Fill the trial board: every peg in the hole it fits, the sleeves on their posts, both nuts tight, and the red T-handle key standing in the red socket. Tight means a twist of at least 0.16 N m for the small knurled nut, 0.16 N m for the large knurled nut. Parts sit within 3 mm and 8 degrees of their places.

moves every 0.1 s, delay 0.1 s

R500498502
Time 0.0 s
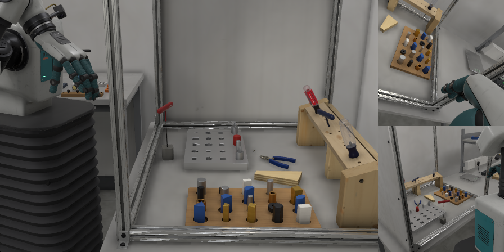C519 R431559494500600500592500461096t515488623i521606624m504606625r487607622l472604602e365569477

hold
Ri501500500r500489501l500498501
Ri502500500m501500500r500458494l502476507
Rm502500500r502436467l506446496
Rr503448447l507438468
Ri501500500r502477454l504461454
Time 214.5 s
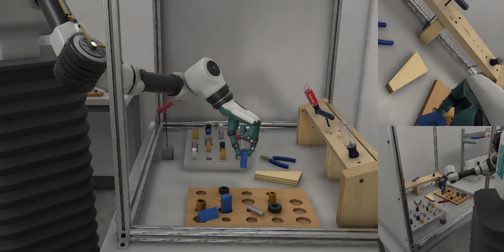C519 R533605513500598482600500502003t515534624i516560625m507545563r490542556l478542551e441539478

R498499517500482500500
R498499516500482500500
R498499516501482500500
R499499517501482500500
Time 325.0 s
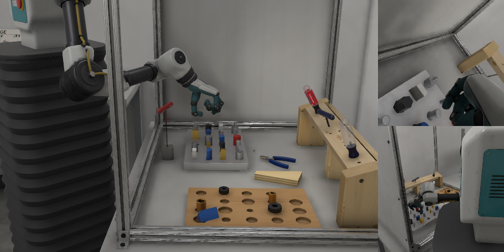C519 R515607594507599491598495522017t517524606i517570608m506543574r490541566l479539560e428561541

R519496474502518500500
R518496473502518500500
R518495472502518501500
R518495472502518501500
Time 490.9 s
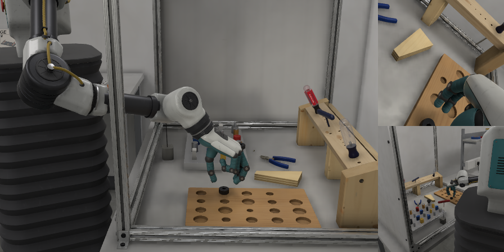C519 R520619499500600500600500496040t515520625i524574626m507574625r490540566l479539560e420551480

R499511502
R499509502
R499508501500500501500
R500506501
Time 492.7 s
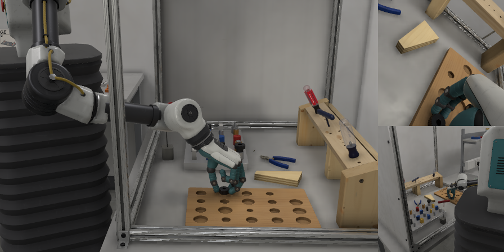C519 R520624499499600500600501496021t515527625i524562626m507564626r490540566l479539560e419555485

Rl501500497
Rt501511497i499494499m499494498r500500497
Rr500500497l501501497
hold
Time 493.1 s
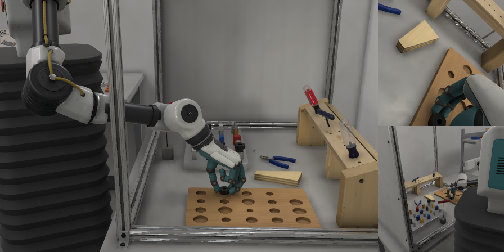C519 R520625499499600500600501496019t515530624i524562626m506565625r490540563l480539557e419555485

Rr500500497
R500498501r500500497l500500498
R500495501
R500492501
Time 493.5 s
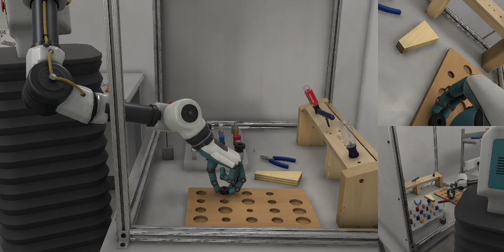C519 R520624499499600500600501496019t515530624i524562626m506564625r490540559l479540553e419555484

R500490500r500501498l500501498
R500488500
R500486501
R500485501
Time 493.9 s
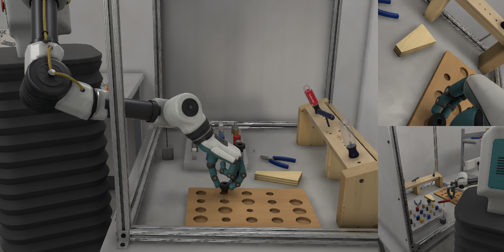C519 R520620499499600500600501496019t515530624i524562626m506564625r490541557l479541551e420552481

R500486501i499494498r499501499l500501500
R500488501
R499492501
hold
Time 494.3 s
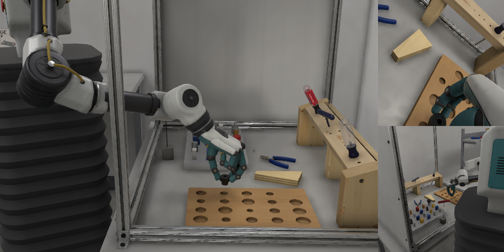C519 R520615499499600500600501496019t515530624i524562626m506564625r490542556l479542551e421548477

hold
hold
R500491501
R501483502
R503477507500497500500
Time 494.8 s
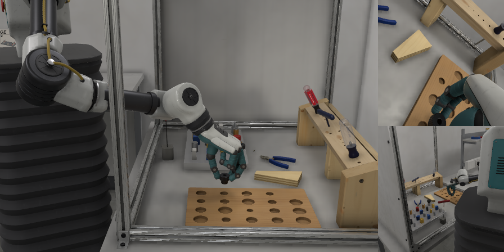C519 R520613499499600500600501496019t515529624i524562626m506564625r490542556l478542551e421544475

R506477513500494500500
R512484522500490499500
R516492529500486499500
R519498534500484500500
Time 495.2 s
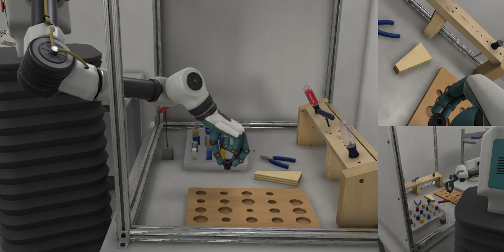C519 R524606505500600500600500506019t515529624i524562626m506564625r490542556l478542551e425546477

R521499537500483500500
R522499539500482499500
R521498537500481499500
R521497537500481499500
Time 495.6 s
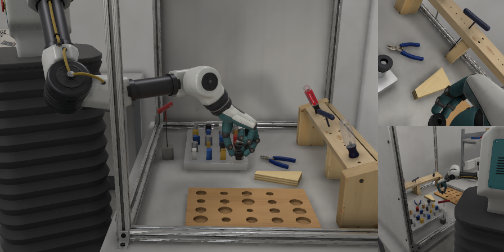C519 R533606520500600500595500531019t515529624i524562626m506564625r490542556l478542551e433558493

R522497538500481499500
R521498538500482499500
R521498538500482499500
R521498539500482500500
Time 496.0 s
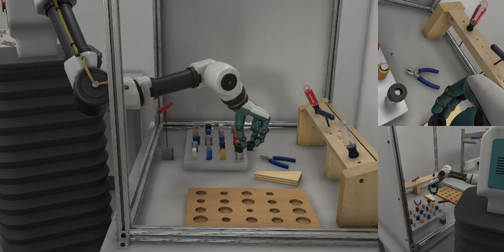C519 R542606536501600501583499556019t515530624i524562625m506564625r490542556l478542551e446563510

R521498538500482500500
R520498537500482499500t500510497r500501499
R519497535500483499500
R517497532500485499500
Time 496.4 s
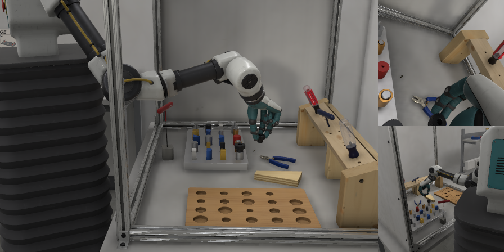C519 R551606552501600501566499575019t515529624i524562625m506564625r490542556l478542551e459560526

R514497527500487499500
R509497520500490499500
R505497513500493499500
R502497507
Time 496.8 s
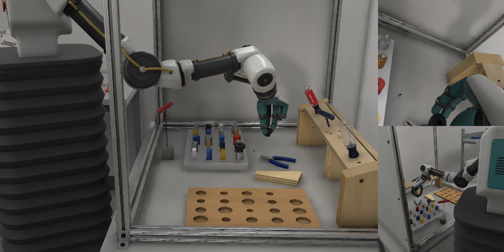C519 R557606562501600501551498586019t515529624i524562625m506564625r490543556l478542551e468554535

hold
hold
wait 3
R498498500
R497498500
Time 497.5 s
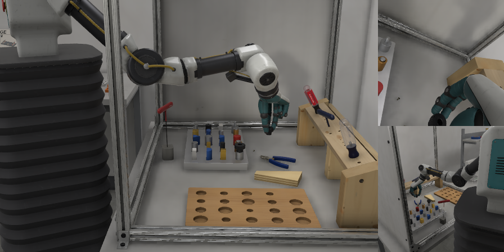C519 R558606563502600501550498587019t515529624i524562625m506564625r490543556l478542551e468554536

hold
hold
R499497500
B500500501
B496501510
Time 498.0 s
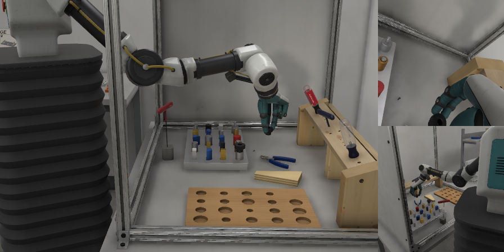C519 R558606563502600501550498587019t515529624i524562625m506564625r490543556l478542551e468554536

B489502526
B481503543
B475504556
B471505563
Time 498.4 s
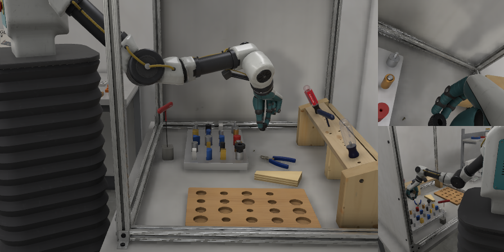C519 R552606580502600502540498592019t515529624i524562625m506564625r490543556l478542551e465555543

B471505565
B474504560
B479503549
B486502532
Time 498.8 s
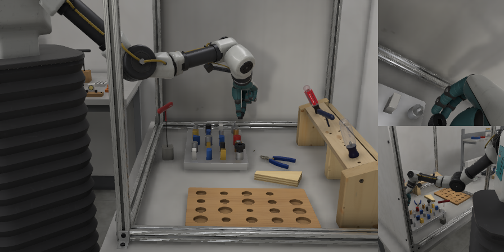C519 R538605605502600502523498597019t515529624i524562625m506564625r490543556l478542551e460554554

B494501514
hold
hold
hold
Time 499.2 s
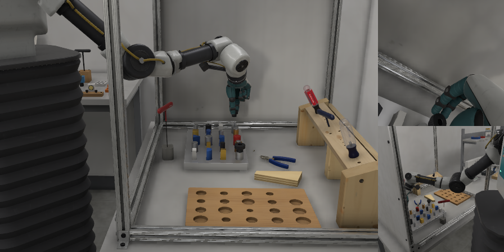C519 R537606609501600502521498598019t515529624i524562625m506564625r490543556l478542551e459554555

hold
hold
hold
hold
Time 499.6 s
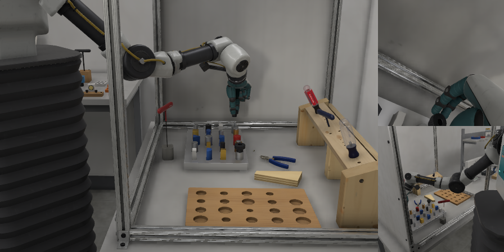C519 R536606609501600502521498598019t515529624i524562625m506564625r490543556l478542551e459554555

hold
hold
hold
R499502500
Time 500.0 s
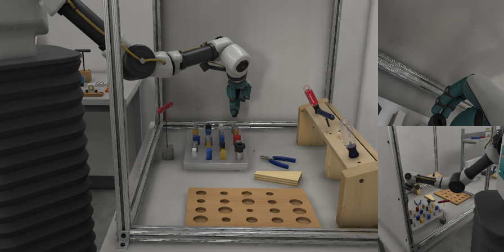C519 R537606609501600502521498598019t515529624i524562625m506564625r490543556l478542551e459554555

R499506499500500499500
R500507499
R500506499500500499500
R500503500
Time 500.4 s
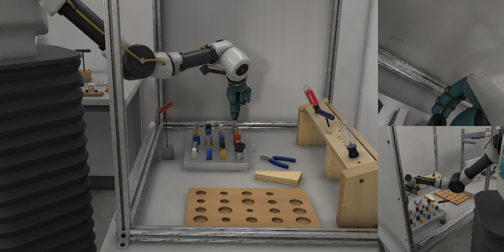C519 R537609608502600502521498598019t515529624i524562625m506564625r490543556l478542551e459554556

hold
hold
hold
R497499500500501499500t501510498m500494497
R497500501
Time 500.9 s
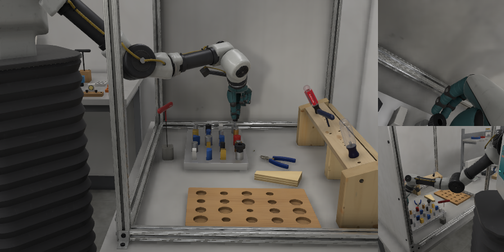C519 R537610608503600502521498598019t515529624i524562625m506564625r490543556l478542551e459554555

R498501501
R499501501
R499501500
R498501500
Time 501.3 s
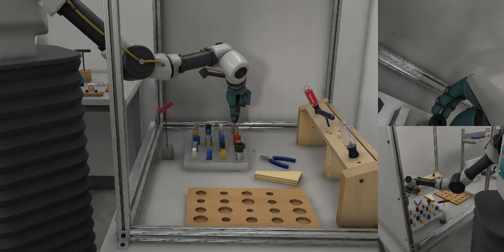C519 R537611609503600502522497598019t515529625i524561625m506564625r490543556l478542551e459555556

R499502500
R498503500
R499502500
R498502500
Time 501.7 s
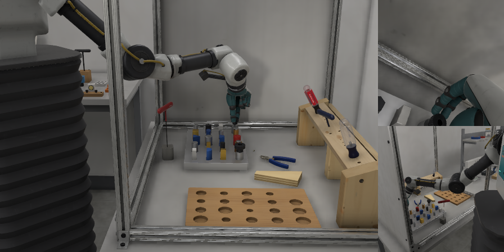C519 R537613609503600502522497598019t515529625i524561625m506564625r490543556l478542551e459554556

hold
R498499500
hold
hold
R498499500500503500500
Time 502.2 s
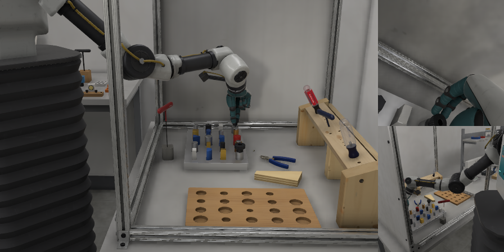C519 R537613609503600502522497598019t514529624i524561625m506564625r490543556l478542551e459554556

R498500500500507500500
R498500500500512500500
R498500501500516500500
R499500501500517500500t503511498
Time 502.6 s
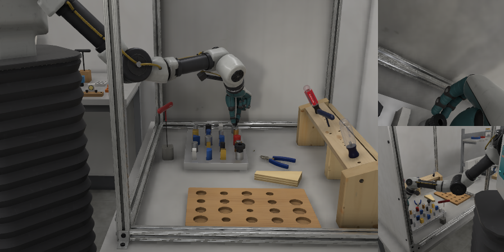C519 R537613609503600501537498593018t513529624i524561625m506564625r490543556l478542551e455558555

R499499501500517500500
R498499501500518500500
R498500501500518499500
R499500501500517499500
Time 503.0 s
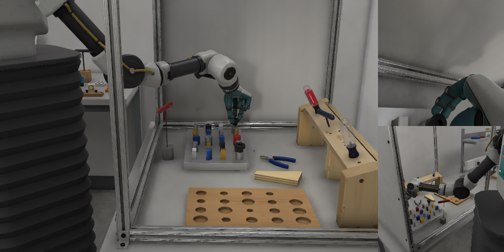C519 R537613609504600500559498581018t514529625i524561625m506564625r490543556l478542551e450562556

R498499500500517500500
R498499501500518500500
R499500501500518500500
R499500501500517500500
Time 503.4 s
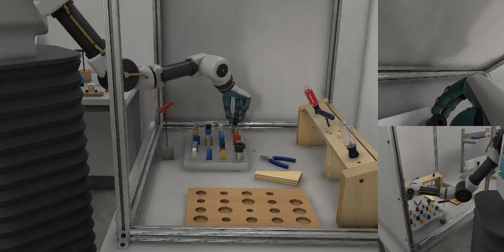C519 R537614609503600500577498563018t514529625i524561625m506565625r490543556l478542551e446564559

R498500501500517499500
R498500501500518499500
R499500501500518500500
R499500500500517500500t504510497
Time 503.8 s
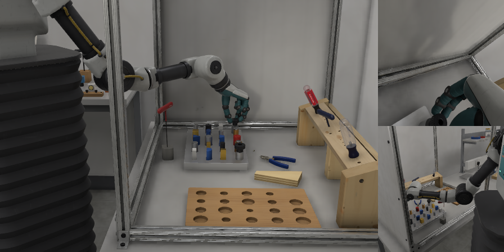C519 R537614609504600499591497542018t514529625i524561625m506565625r490543556l478542551e443565562

R499500500499517500500
R499500500499514500500
R498499501500510500500
R498499500500506500500
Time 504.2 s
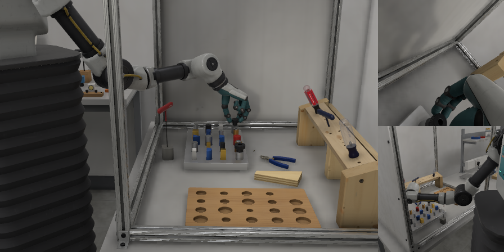C519 R537614609503600498597497524018t515530624i524561625m506565625r490543556l478542551e442564566

hold
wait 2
R498498500
R498496500
hold
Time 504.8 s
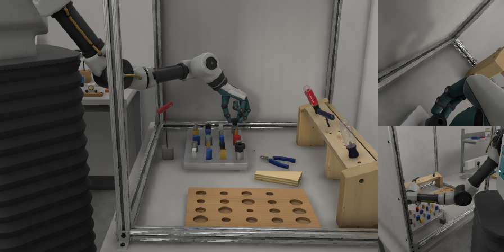C519 R537613609503600498598498522018t515530624i524561625m506565625r490543556l478542551e442564566

R498496501
hold
hold
R499496501500497500500t501505499i499497499m500497499
R500496501500494500500t500499500i500499500m500499500
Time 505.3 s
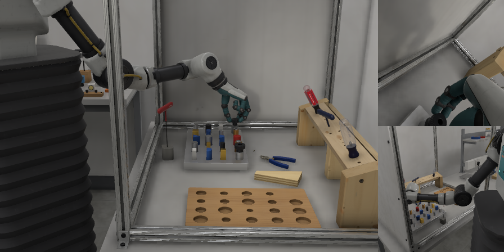C519 R537613609503600498597498523019t516530624i524562625m506565625r490543556l478542551e442564566

R501496501501492500500t500498500i500502500m500502500
R502497501501490500500t500496500i500504500m500504500
R502498501501488501500t500490500i500513500m500511500r500499502l500499502
R502498501500487501500t499485499i500516500m500512500r500497503l500499504
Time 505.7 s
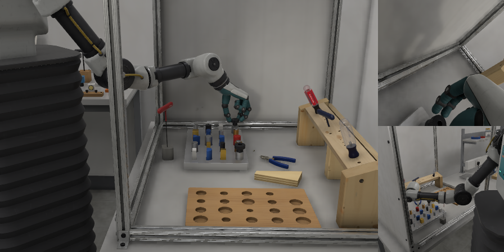C519 R538613610502600499593499537029t516524625i524567625m506570625r490542556l478541551e444563564

R502498501500488501500t499487499r500498506l500499503
R501498501501488501500t500494500r500499504l501499505
R501498501501488501500m500502500r500500503
R501498500500489500500t500502500r500500502l501499504
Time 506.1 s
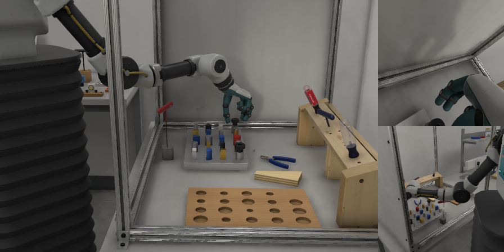C519 R539613610501600500585500553051t515513624i524579625m506579625r490540562l479540557e447562562

R500499500500491500500r500500502
R500498501501494500500t500501500r500500502
R500498501501497500500r500500502l500500501
R499498500r500500502
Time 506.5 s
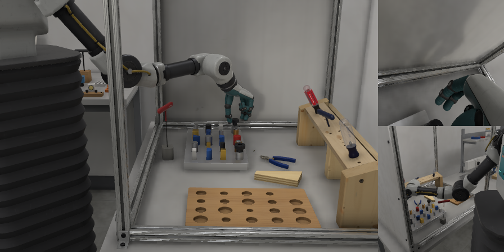C519 R540613610500600500579499561050t515514624i524579625m506579625r490540564l479539559e449561561

hold
hold
R500497502
R502497505
R501497506
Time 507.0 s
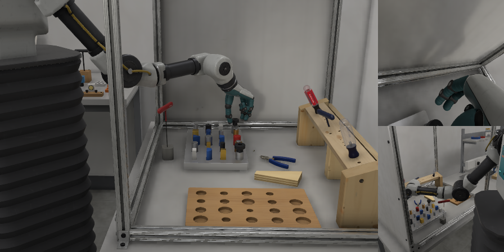C519 R540613611500600500579499561050t515514624i524579625m506579625r490540566l479539560e449560562

R500498506
R499498507
R499498508500500500500t501504500
R500498509t501506500
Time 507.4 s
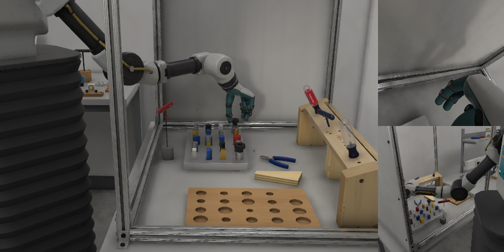C519 R541613613500600500579500561055t514510624i524579625m506579625r490540566l479539560e450559564

R501497508t501507500
R502497507t500508500
R504497506t499509500
R505498504
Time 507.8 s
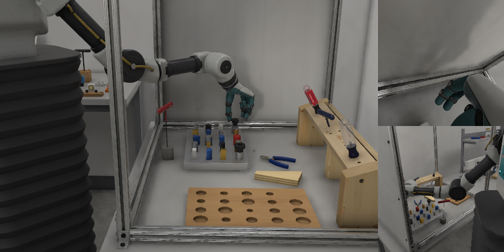C519 R541613616500600500579500561051t517513625i524579625m506579625r490540566l479539560e451557567

R506498502t497505499
R506498501
R506499499t496501499
R506498498t495498500
